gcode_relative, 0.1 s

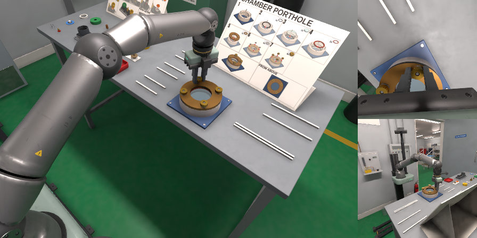R 739 47 70, 0 0 -100, 91 -42 0, 24. Base. Camera 174 -328 621, 50 41 -76, 66 -75 2

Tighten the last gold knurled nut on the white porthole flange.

G91 G1 X0.0 Y0.0 Z0.0 A0.0 B0.0 C-1.5 S12.5
